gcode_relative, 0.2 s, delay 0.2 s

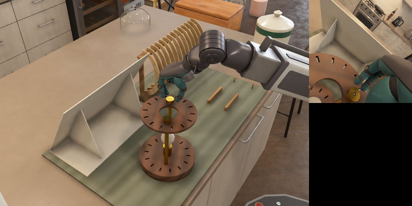R 612 190 1181, 0 0 -100, 96 -26 0, 32, tips 15 25 122, 24 73 123, 6 70 122, -9 31 78, -18 32 70. Base. Camera 390 914 1776, 28 -72 -64, -94 -35 -1

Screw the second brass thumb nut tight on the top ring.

G91 G1 X0.4 Y0.4 Z0.0 A0.0 B0.1 C3.4 S31.8
M100 (index) 0.2 -1.2 0.0
